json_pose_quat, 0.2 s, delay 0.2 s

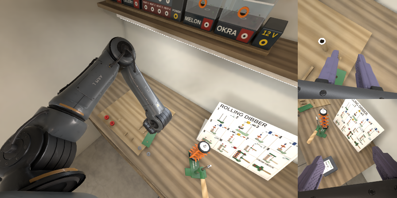R 542 -398 553, 30 66 -69, 94 -10 32, 94. L 451 357 163, 50 42 -75, 65 -76 0, 35. Base. Camera 200 63 838, 32 52 -79, 85 -53 0
{"right": {"position": [0.542, -0.398, 0.553], "rotation": [0.134, -0.641, -0.658, -0.373], "gripper": 0.094}, "left": {"position": [0.451, 0.357, 0.163], "rotation": [0.119, -0.879, -0.322, -0.329], "gripper": 0.035}, "base": [0.000, 0.000, 0.000]}

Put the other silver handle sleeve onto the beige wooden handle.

{"right": {"rotation": [0.134, -0.641, -0.658, -0.372]}, "left": {"position": [0.450, 0.436, 0.129], "rotation": [0.120, -0.877, -0.295, -0.359]}}
